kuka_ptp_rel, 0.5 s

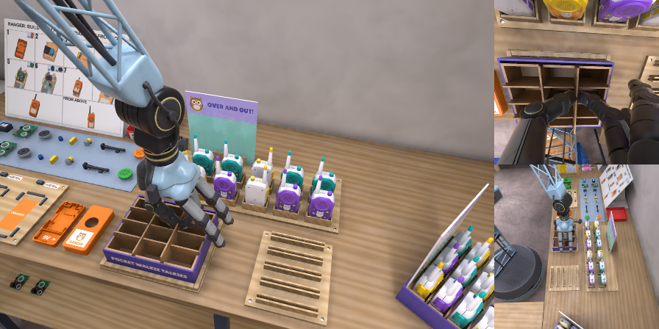R joints -40 47 -18 114 23 24 69, 597 232 70, 1 -7 -100, 45 -89 7, 0, tips 0 -11 174, 30 99 175, 0 8 177, -30 100 175. Torso joints 605. Camera 341 -167 650, 57 48 -67, 66 -75 3

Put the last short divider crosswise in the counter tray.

PTP_REL {A1 0.39, A2 0.88, A3 0.49, A4 -0.22, A5 0.30, A6 -0.71, A7 -0.23}
GRIP(0.2)
SET_thumb({thumb_x 0.0, thumb_y -24.7, thumb_z 13.8})
SET_middle({middle_x 0.0, middle_y 40.3, middle_z 26.7})
